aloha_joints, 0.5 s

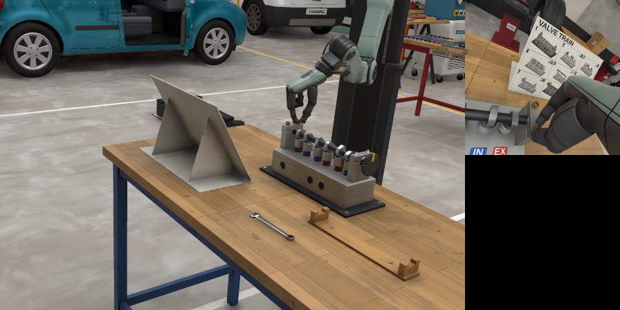R joints 13 21 96 -30 -93 48, 634 -222 1044, 1 0 -100, 36 -93 1, 0, tips 21 42 149, 22 67 150, 8 54 76, -13 52 67. Torso joints 801. Base. Camera 2388 -58 1549, -92 -20 -35, -23 97 7
[0.228, 0.369, 1.679, -0.525, -1.630, 0.835, 0.00, 0.021, 0.042, 0.149, 0.022, 0.067, 0.150, 0.008, 0.054, 0.076, -0.013, 0.052, 0.067, 0.801, 0.000, 0.000, 0.000]

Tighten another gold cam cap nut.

[0.171, 0.517, 1.436, -0.685, -1.870, 1.329, 0.00, 0.027, 0.066, 0.140, 0.026, 0.046, 0.141, 0.008, 0.054, 0.076, -0.013, 0.052, 0.067, 0.801, 0.000, 0.000, 0.000]
